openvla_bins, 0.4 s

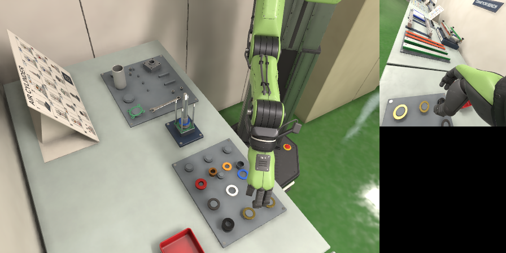R 184 175 815, -3 63 77, -11 77 -63, 47, tips 15 16 124, 24 78 125, 6 78 125, -10 41 66. Base. Camera 881, 3 -64 -77

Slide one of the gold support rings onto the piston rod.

127 147 151 128 128 128 126 128 128 128 128 128 128 128 128 128 128 128 128 128 128 128
